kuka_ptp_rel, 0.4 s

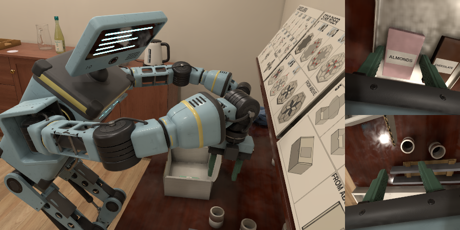R joints 140 27 -91 61 102 -107 -61, 626 -230 195, -10 -1 -99, 99 11 -10, 56. L joints 131 32 -115 43 -70 79 -75, 685 395 18, 0 0 -100, -99 -14 0, 66. Torso joints 280. Base. Camera 609 -873 669, -18 88 -43, 98 22 4

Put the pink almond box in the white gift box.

R: PTP_REL {A1 0.01, A2 0.04, A3 0.00, A4 0.05, A5 0.01, A6 0.00, A7 0.02}
L: PTP_REL {A1 0.05, A2 0.26, A3 -0.01, A4 0.48, A5 -0.10, A6 -0.13, A7 0.20}
